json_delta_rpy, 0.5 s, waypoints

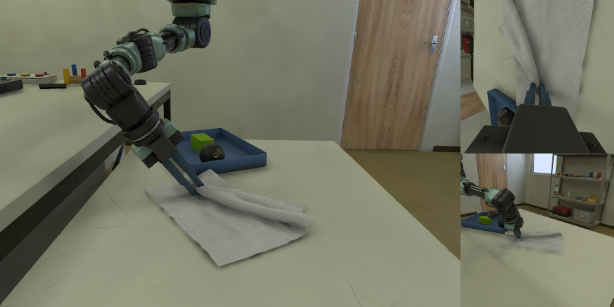R 573 50 746, -26 53 -81, 36 -72 -59, 7. Camera 1189 103 1019, -95 2 -32, 1 100 2

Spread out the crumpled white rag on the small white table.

{"arm": {"position": {"x": 1.2, "y": -2.8, "z": 6.8}, "grip": 0.25}}
